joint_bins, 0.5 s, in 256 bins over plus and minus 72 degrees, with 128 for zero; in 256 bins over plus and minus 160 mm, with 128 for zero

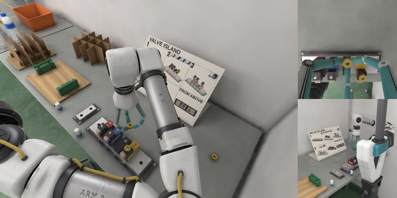R joints 85 70 -63 127 -83 107 -2, 360 -254 139, 1 -1 -100, -50 -86 0, 19, tips 0 -16 199, 15 9 199, -12 7 199. Torso joints 303. Base. Camera 134 -532 696, 51 42 -75, 65 -76 2

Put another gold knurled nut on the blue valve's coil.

127 120 127 144 130 126 152 7 128 128 128 128 128 128 128 128 128 128 128 128 128
